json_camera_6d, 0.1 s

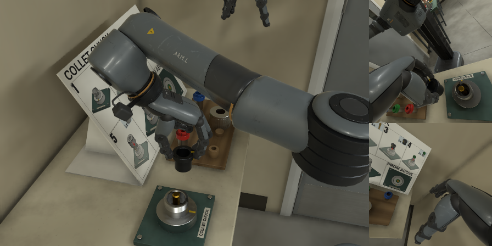R 164 -282 964, 1 81 59, -83 -32 46, 96, tips 17 -13 122, 29 106 124, 6 107 125, -18 107 121. L -4 54 695, 1 81 59, -99 10 -13, 35, tips 16 -22 123, 26 -73 124, 6 -74 124, -14 -43 56. Camera 588, -1 -81 -59
{"right": {"position": [0.164, -0.282, 0.964], "rotation": [-0.559, 0.490, -0.669, -0.829, -0.323, 0.456], "gripper": 0.096, "thumb": [0.017, -0.013, 0.122], "index": [0.029, 0.106, 0.124], "middle": [0.006, 0.107, 0.125], "ring": [-0.018, 0.107, 0.121]}, "left": {"position": [-0.004, 0.054, 0.695], "rotation": [0.162, 0.583, -0.796, -0.987, 0.103, -0.125], "gripper": 0.035, "thumb": [0.016, -0.022, 0.123], "index": [0.026, -0.073, 0.124], "middle": [0.006, -0.074, 0.124], "ring": [-0.014, -0.043, 0.056]}}

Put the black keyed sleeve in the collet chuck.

{"right": {"position": [0.164, -0.282, 0.964], "rotation": [-0.558, 0.490, -0.670, -0.830, -0.323, 0.455], "gripper": 0.096, "thumb": [0.017, -0.013, 0.122], "index": [0.029, 0.106, 0.124], "middle": [0.006, 0.107, 0.125], "ring": [-0.018, 0.107, 0.121]}, "left": {"position": [-0.012, 0.070, 0.675], "rotation": [0.020, 0.584, -0.812, -1.000, 0.015, -0.013], "gripper": 0.020, "thumb": [0.018, -0.038, 0.119], "index": [0.025, -0.063, 0.122], "middle": [0.006, -0.065, 0.122], "ring": [-0.013, -0.043, 0.056]}}
